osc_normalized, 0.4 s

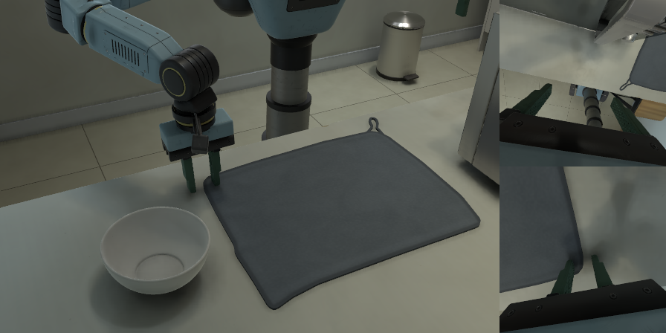R 427 -406 1033, 1 6 -100, -4 -100 -6, 33. L 407 189 1251, 0 0 -100, 0 -100 0, 110. Camera 1168 -666 1621, -74 35 -58, 42 91 0

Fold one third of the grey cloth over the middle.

[0.002, 0.044, -0.028, 0.018, 0.007, -0.015, 0.68, 0.000, 0.000, 0.000, 0.000, 0.000, 0.000, -1.00]
